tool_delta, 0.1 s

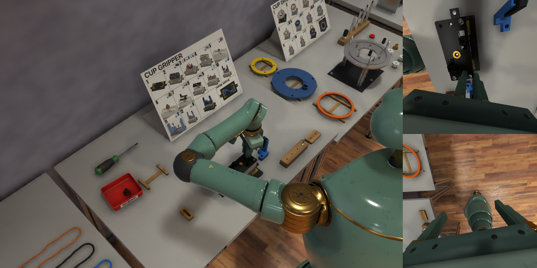R 756 952 880, 0 100 0, 82 0 -57, 110. L 161 1085 834, 0 100 0, -40 0 92, 14. Base. Camera 1184, 0 76 65, 100 0 0

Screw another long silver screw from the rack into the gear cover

R500500500 L500500500500500522486 B500500500
